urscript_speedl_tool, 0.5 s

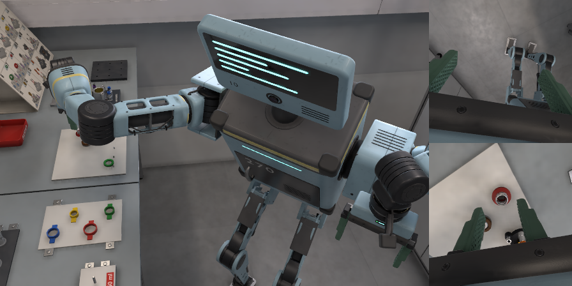R -449 887 1096, 0 100 1, 15 0 99, 44. L 340 707 484, 0 100 0, -85 0 53, 110. Base. Camera 951, 2 66 75, 100 -3 0

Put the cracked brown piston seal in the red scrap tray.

speedl(in_tool([-0.087, -0.084, -0.025, 0.01, 0.49, 0.00]), a=5) # right
rq_move(152) # right
speedl(in_tool([0.000, 0.000, 0.000, 0.00, 0.00, 0.00]), a=5) # left
rq_move(0) # left
set_base([0.000, 0.000, 0.000])
